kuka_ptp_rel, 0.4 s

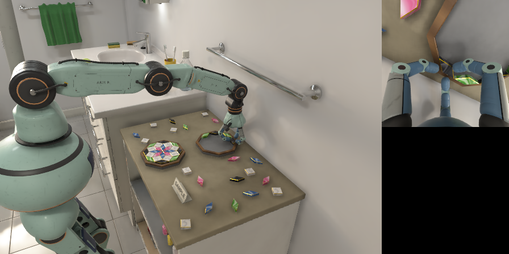R joints 2 86 23 0 64 -96, 710 -23 22, 5 -1 -100, -7 100 -1, 29, tips 0 -22 132, 21 12 132, -18 11 132. Torso joints 319. Base. Camera 73 -918 732, 37 78 -51, 90 -43 -1

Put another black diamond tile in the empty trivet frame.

PTP_REL {A1 -2.16, A2 -9.16, A3 15.77, A4 -0.49, A5 -6.41, A6 4.36}
GRIP(32.5)
SET_thumb({thumb_x 0.0, thumb_y -1.4, thumb_z 0.6})
SET_index({index_x -0.9, index_y 0.3, index_z 0.0})
SET_middle({middle_x -1.7, middle_y 0.8, middle_z 1.0})
